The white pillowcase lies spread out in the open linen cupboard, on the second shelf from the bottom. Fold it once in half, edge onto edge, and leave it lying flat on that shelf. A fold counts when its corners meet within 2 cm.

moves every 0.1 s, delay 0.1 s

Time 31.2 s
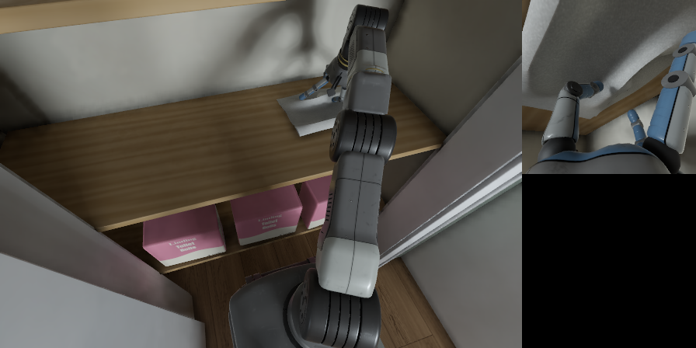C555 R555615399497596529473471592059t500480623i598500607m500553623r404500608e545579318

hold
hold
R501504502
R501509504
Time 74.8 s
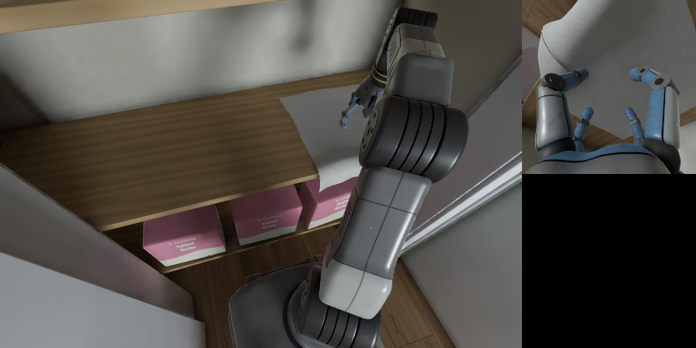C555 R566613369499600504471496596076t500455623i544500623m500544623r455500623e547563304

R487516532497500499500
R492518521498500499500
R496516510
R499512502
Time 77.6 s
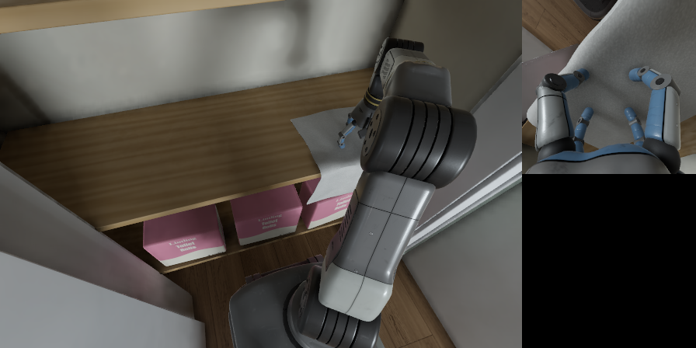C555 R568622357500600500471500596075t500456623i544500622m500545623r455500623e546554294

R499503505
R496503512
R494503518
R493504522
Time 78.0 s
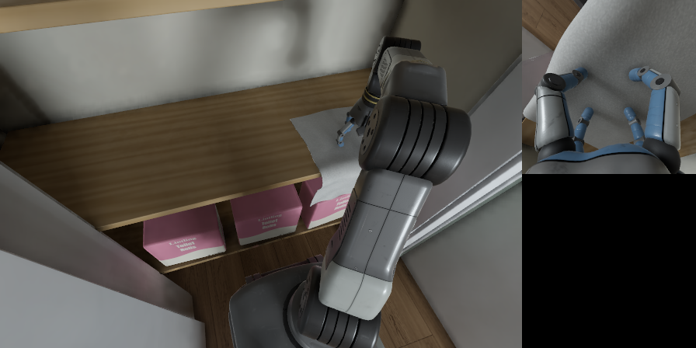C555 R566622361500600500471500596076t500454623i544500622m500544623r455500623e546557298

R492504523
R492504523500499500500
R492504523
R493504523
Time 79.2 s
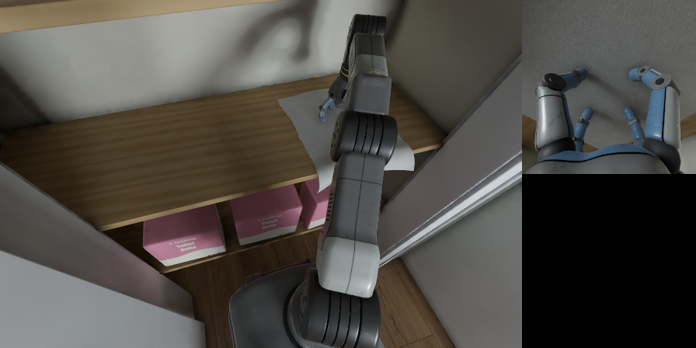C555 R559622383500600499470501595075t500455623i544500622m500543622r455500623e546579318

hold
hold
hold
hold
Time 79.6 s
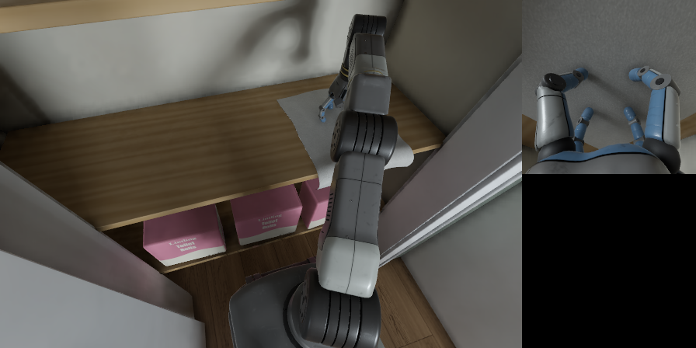C555 R559622383500600499470501595075t500454623i544500622m500543622r455500623e546579318

hold
hold
hold
hold
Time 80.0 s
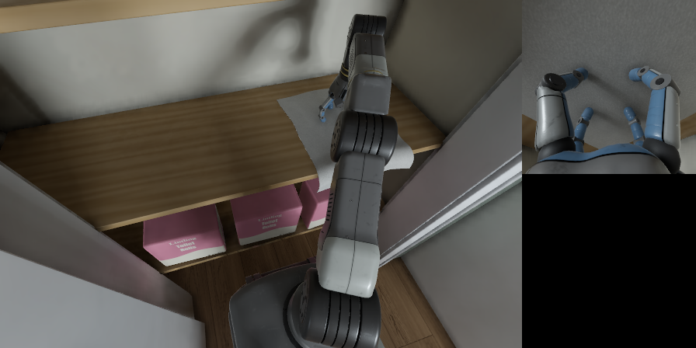C555 R559622383500600499470501595075t500455623i544500622m500543622r455500623e546579318

hold
hold
R502495497
R504487490
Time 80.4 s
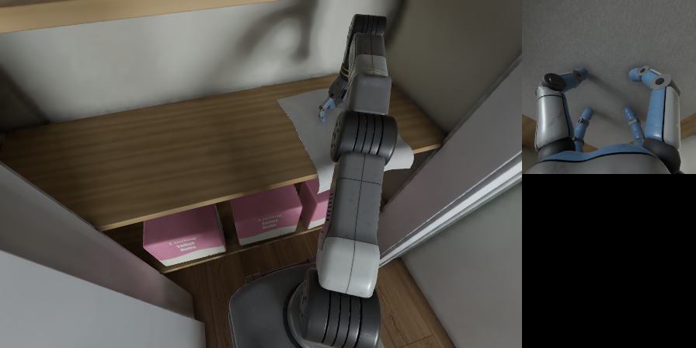C555 R559621382500600499470501595075t500455623i544500623m500543623r455500623e546578317

R508484478501500500500
R511488466
R514493457501500500500
R518496452501500500500
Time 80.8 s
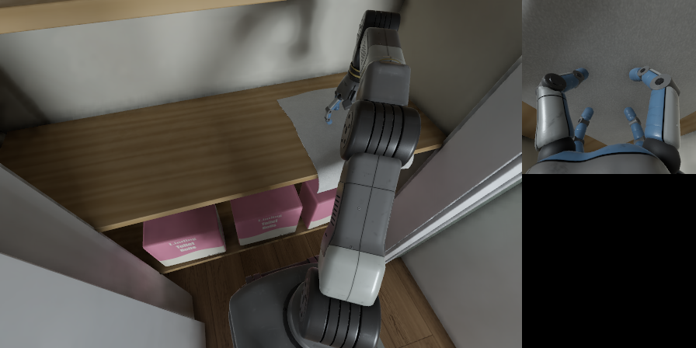C555 R563617369500600501470499595076t500455623i545500623m500544623r455500623e546561303

R522498450502501501500
R524499451502501501500
R525499454502501501500
R523499460502501501500
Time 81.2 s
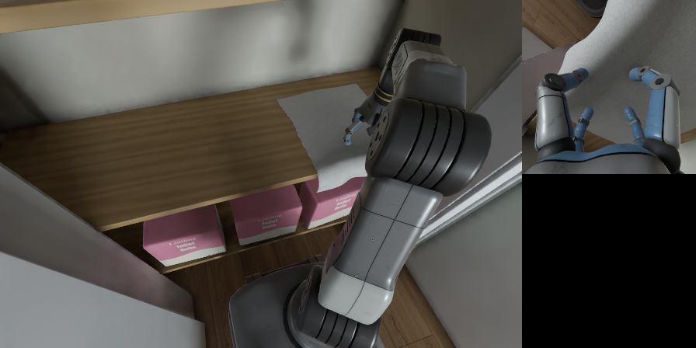C555 R572617350499600504471495596076t500455623i545500623m500544623r455500623e546550285

R520499469502500500500
R515499477502500500500
R509499486
hold
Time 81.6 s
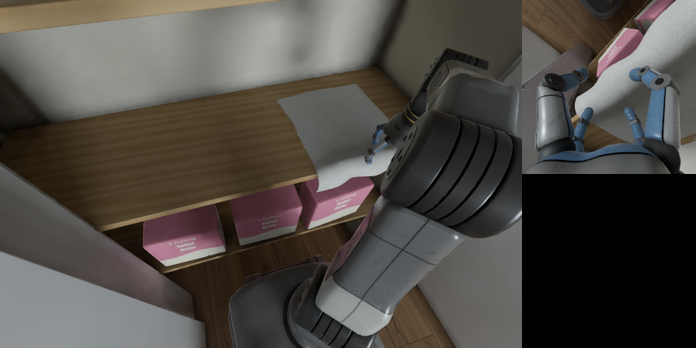C555 R580617338498600509471491595076t500455623i545500623m500544623r455500623e546547277

hold
hold
hold
Rt500514500i513500500m500513500r486500500
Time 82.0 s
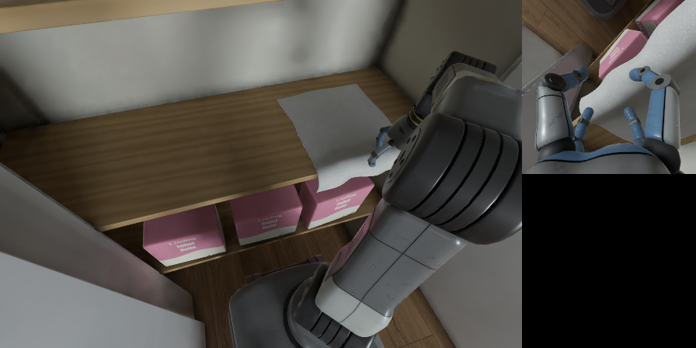C555 R580617338498600508471492595076t500455623i545500623m500544623r455500623e546547277

Rt500517503i512500501m500512501
Rt500516503i521500497m500521497r487500500
Rt500517502i520500496m500521496
Rt500520498i518500496m500521495
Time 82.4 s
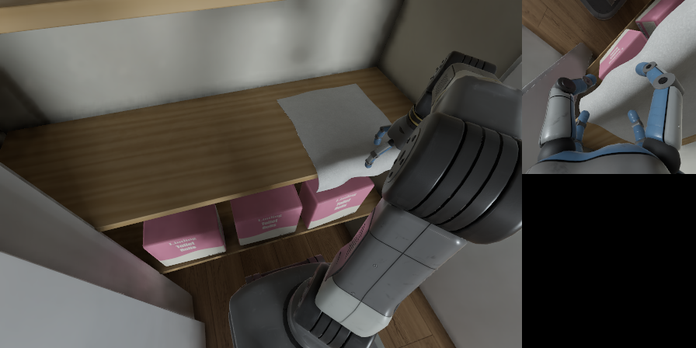C555 R580617338498600508471492595076t500473626i563500622m500563622r441500623e546547277

Ri513500497m500519493
Ri510500497m500516493
Ri509500497m500513494
Ri508500498m500509496
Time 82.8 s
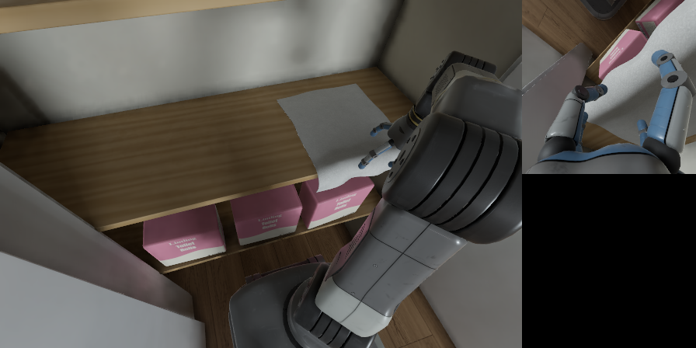C555 R580617338498600508471492595080t500489624i577500619m500582616r441500623e546547277

Ri507500498m500507497
Ri507500497m500507496
Ri507500496m500507496
R501500499501500500500m500507496
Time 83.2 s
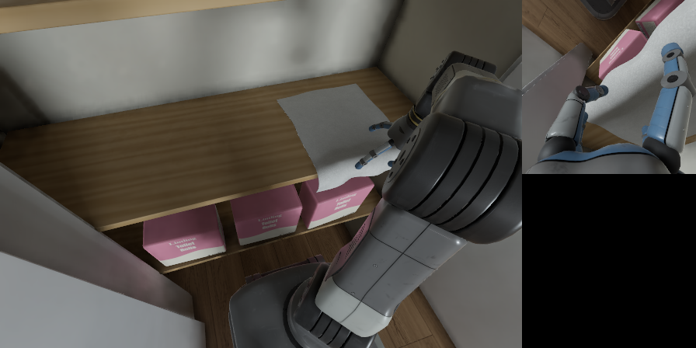C555 R580617338498600508471492595089t500489623i586500615m500592611r441500623e546547277

R502501497504500501500
R503503494508500503500m500502498
R503505492511500504500
R504507491514500504500
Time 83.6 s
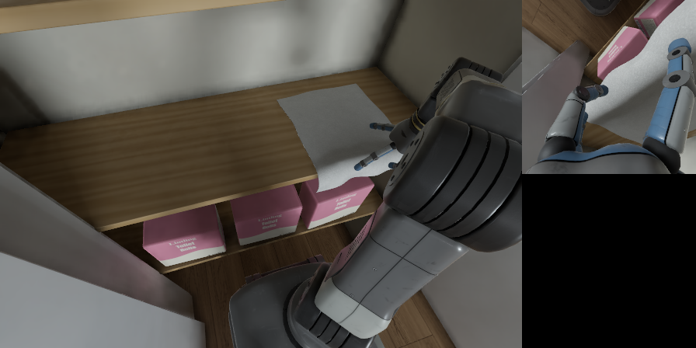C555 R581618337495598516472483594094t500489623i590500613m500597608r441500623e545546273

R504509491516500504500
R504511492517500505500
R503512494516500505500
R502513495516500505500
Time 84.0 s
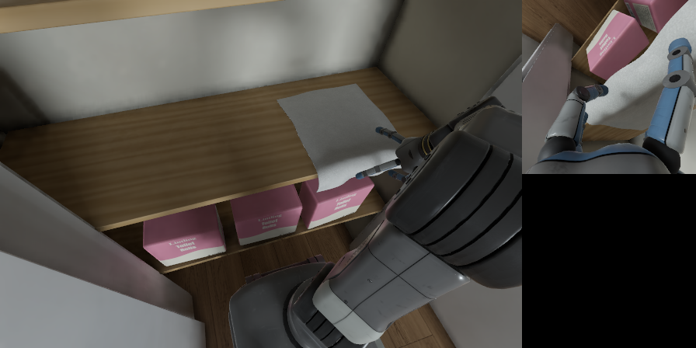C555 R582623334487589543474455586094t500489623i590500613m500597607r441500623e544545268

R501514496517500505500
R501515497517500505500
R501517499516500504500
R500518500516500504500
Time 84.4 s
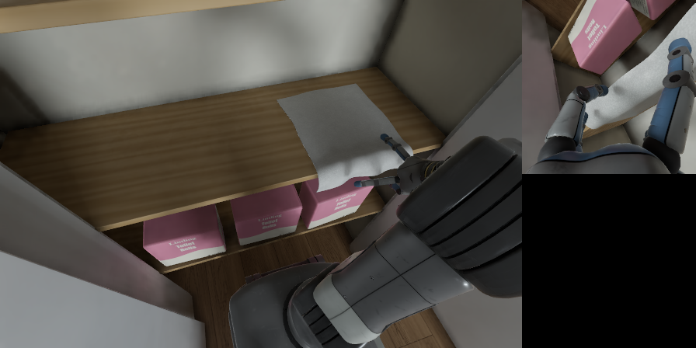C555 R582630334480574564479433571094t500489623i590500613m500597607r441500623e549546269

R499520500517500505500
R499521501517500505500
R498524507517500505500
R495526515516500504500
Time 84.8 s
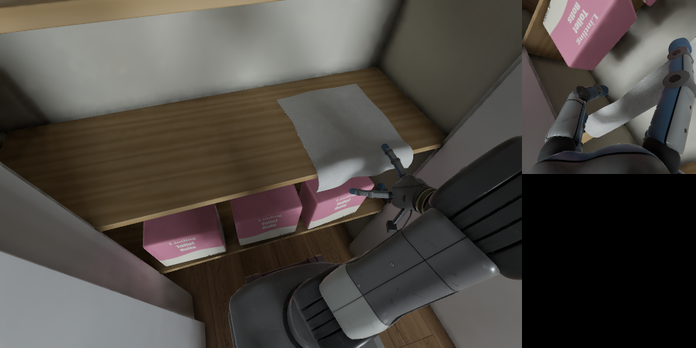C555 R581639336475553581486415551094t500489623i590500613m500597607r441500623e563552273

R493518523512502501500
R491506528508505499500
R491501525505505499500
R493498518502504498500
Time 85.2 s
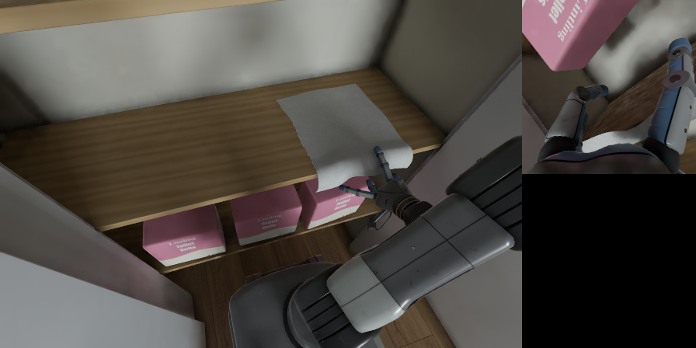C555 R579644346479542589488409540094t500489623i590500613m500597607r441500623e569558282

R496493510500503499500
R498488504
R500484499
R502484495
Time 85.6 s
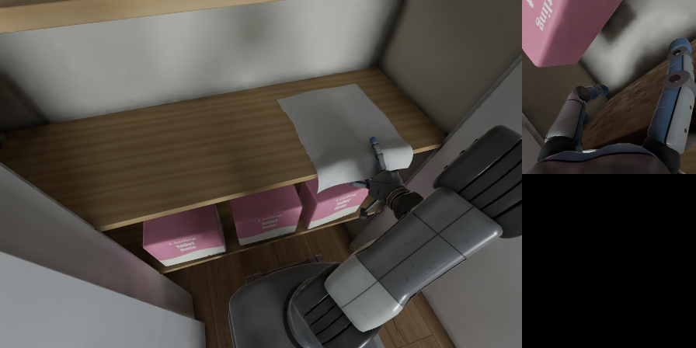C555 R578640349482541590489409539094t500489623i590500613m500597607r441500623e564555281

R504488490
R505491486
R504491486
R503489488
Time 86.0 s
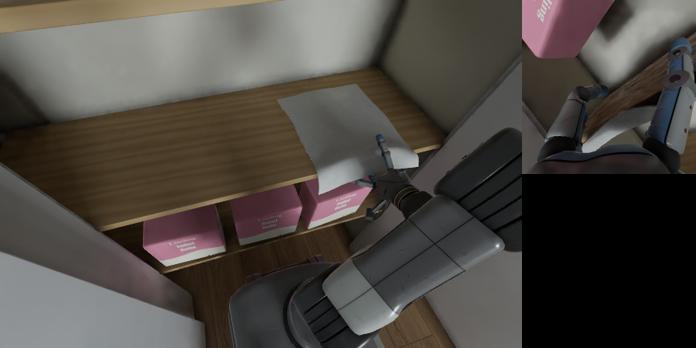C555 R579635344482541590489409539094t500489623i590500613m500597607r441500623e562552276

R502486493499500499500
R501483498
R500481500498500499500
R500481500497500499500
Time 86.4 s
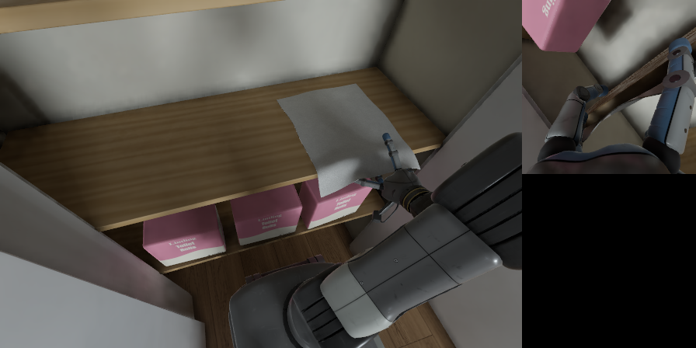C555 R580629342483542589488409541094t500489623i590500613m500597607r441500623e555548271

R500481501496500499500
R500481503496500499500
R500483505495500498500
R499486506494500498500
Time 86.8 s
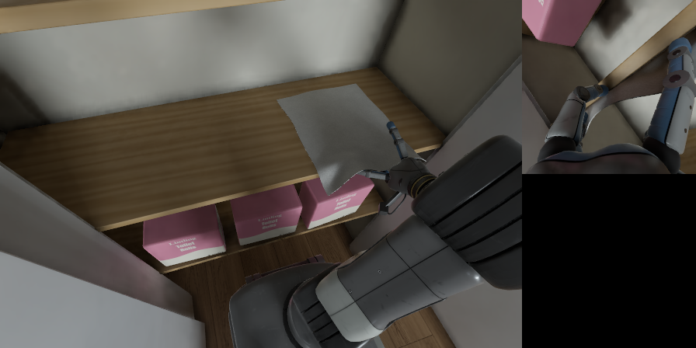C555 R579621343484550585486413548094t500489623i590500613m500597607r441500623e548546268

R499492505496500499500
hold
R500499500
R500499499
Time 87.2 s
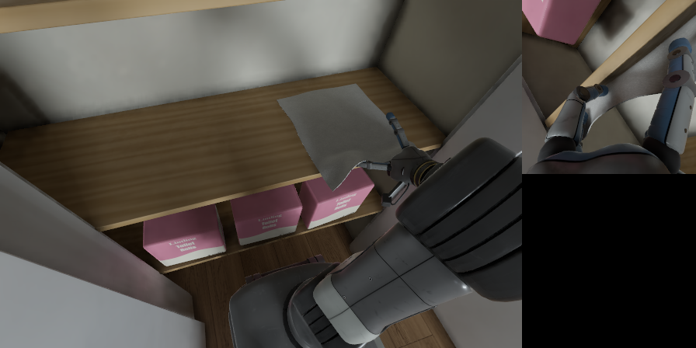C555 R579619344484553583485415551094t500489623i590500613m500597607r441500623e545545267

hold
Rt500508497m500495505
Rm500485511
Rm500481513
Rm500480512
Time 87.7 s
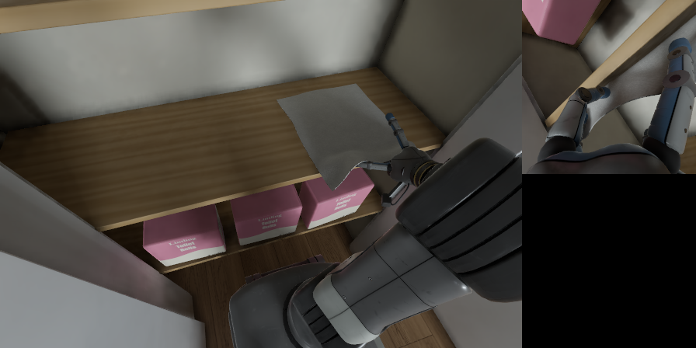C555 R579619344484553583485415551076t500497621i590500613m500586616r441500623e545545267

Rm500479510
Rm500479508
Rm500478506
Rm500478504
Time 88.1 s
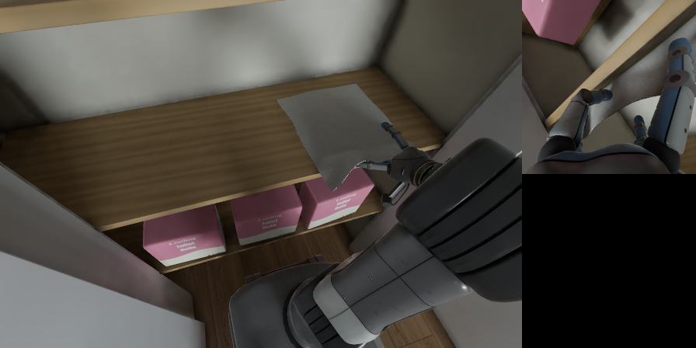C555 R579619344484553583485415551054t500497621i590500613m500565626r441500623e546545267

Rm500478503
Rm500478501
Rm500478499
Rm500478497
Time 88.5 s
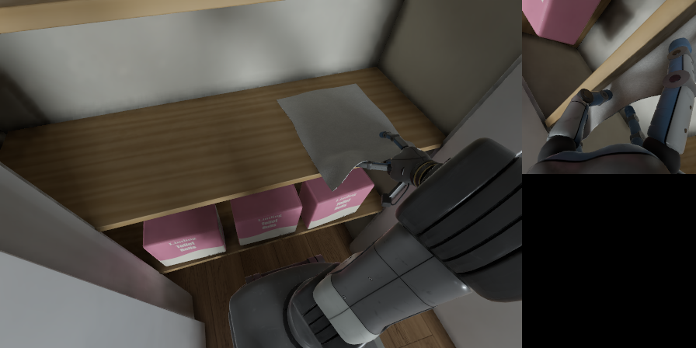C555 R579619344484553583485415551029t500497621i590500613m500540629r441500623e546545267

Rm500479495
Rm500479494
Rm500482494
Rm500484494
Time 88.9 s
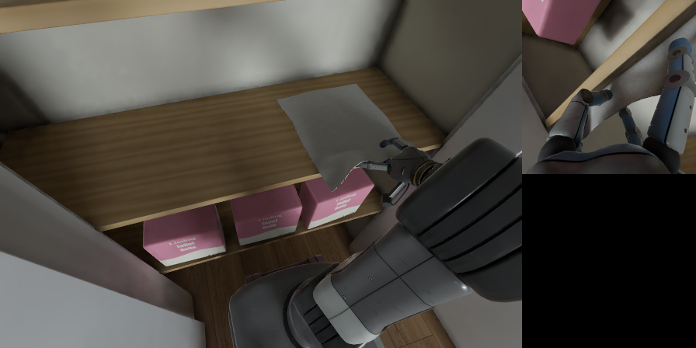C555 R579619344484553583485415551005t500497621i590500613m500515624r441500623e546545267

Rm500487494
R500499500499500500500
R500497502496500499500
R498494506492501497500
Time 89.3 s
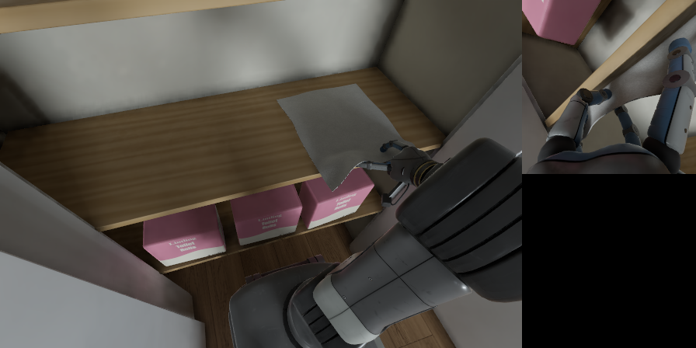C555 R579619344484554583485416552001t500496621i590500613m500510623r441500623e545545267

R497491510488501495500
R496489514486501494500
R494488519487502494500
R493488524489503494500m500490495
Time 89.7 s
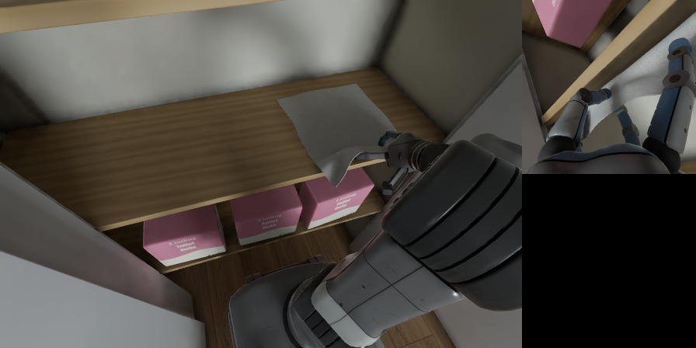C555 R577616349490570571479429567001t500495622i590500613m500509623r441500623e541544266

R493490525492502496500
R493492525494501497500
R493494525
R492495524499500500500
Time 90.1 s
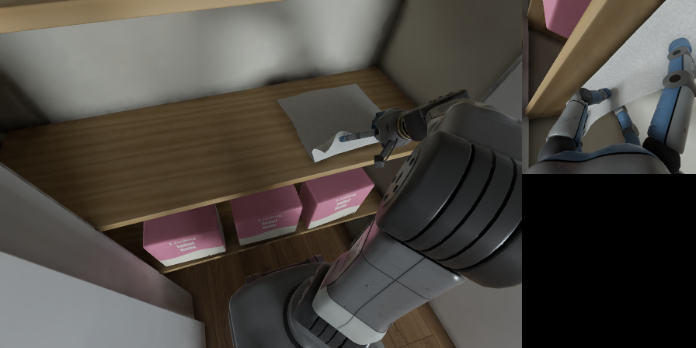C555 R574612360497578562476439576001t500495622i590500613m500509623r441500623e542545272

R492495524499500501500
R493496524499499501500
R493497525499499501500
R493497524499499501500
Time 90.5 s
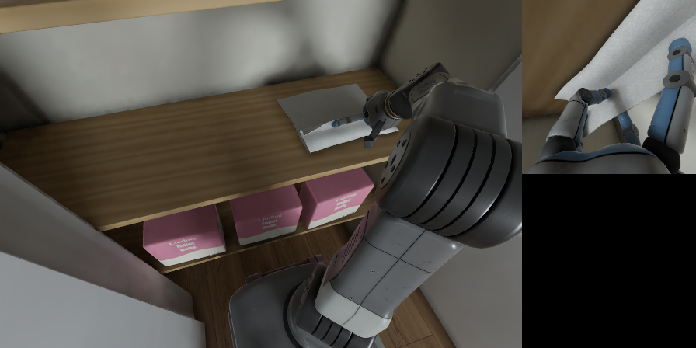C555 R571611372496580560477441577001t500495622i590500613m500509623r441500623e544547279

R494497519
R496498514
R497498508500500501500
hold
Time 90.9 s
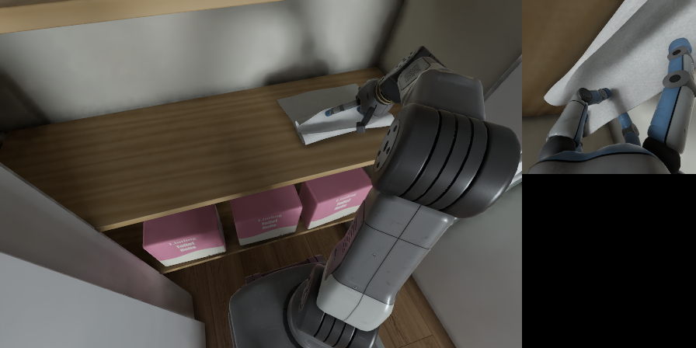C555 R568610379495580559477441578001t500495622i590500613m500509623r441500623e545549284

hold
hold
hold
hold
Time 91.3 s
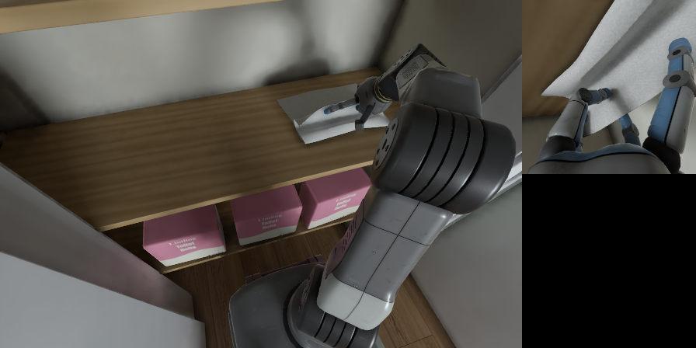C555 R568610379495580559477441578001t500495622i590500613m500509623r441500623e545549284

hold
hold
hold
hold
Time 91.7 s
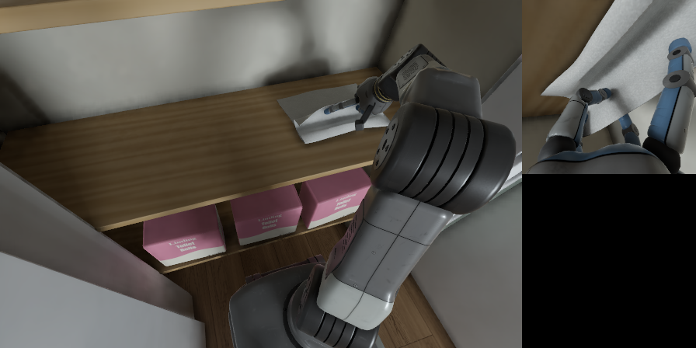C555 R568610379495580559477441578001t500495622i590500613m500509623r441500623e545549284

hold
hold
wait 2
R500498505
R499497511
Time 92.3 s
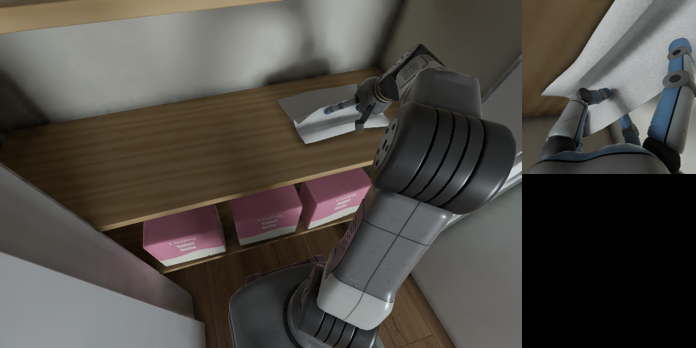C555 R568610379495580559477441578001t500495622i590500613m500509623r441500623e545550285

R497498516500500501500
R496498519
R496498520500500501500
R496499520
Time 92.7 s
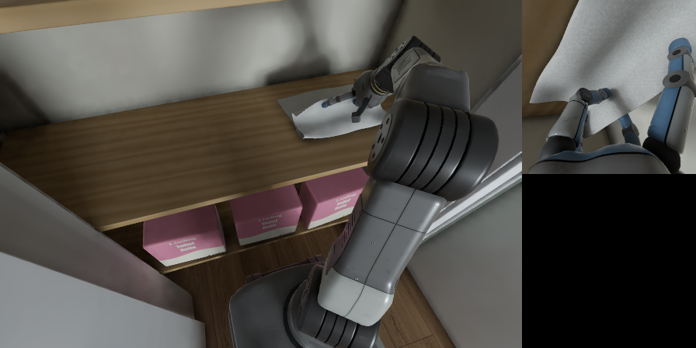C555 R567609388494581559478442578001t500495622i590500613m500509623r441500623e546553292

R495500518501500500500
R496501516502500500500
R496504513
R497507509499500500500
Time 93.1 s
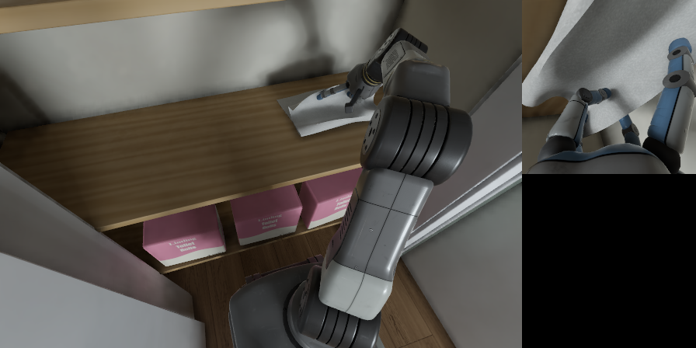C555 R565610395494580560478441577001t500495622i590500613m500509623r441500623e547557298

R498507507498500500500
R499508506498500499500
R499509505497500500500
R499510504497499500500
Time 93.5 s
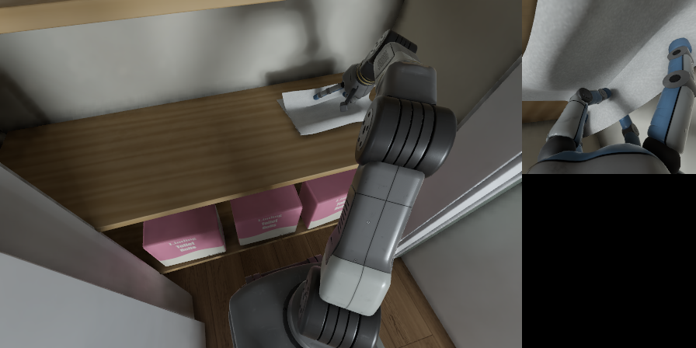C555 R564614398494582557477443579001t500495622i590500613m500509623r441500623e547560302

R499510503496500499500
R500508501496501498500
R500504500
hold
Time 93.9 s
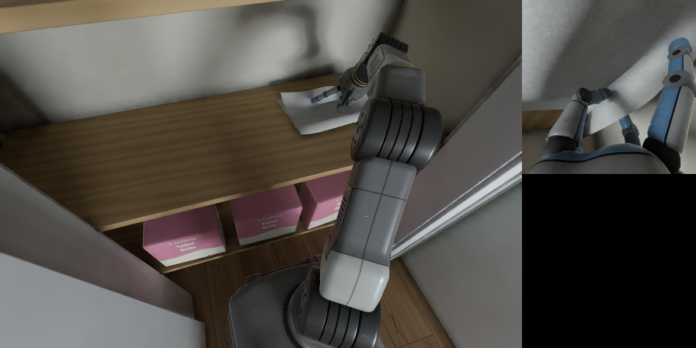C555 R564619399496585552477449582001t500495622i590500613m500509623r441500623e547563305

hold
hold
hold
Rt500489502m500509500
hold
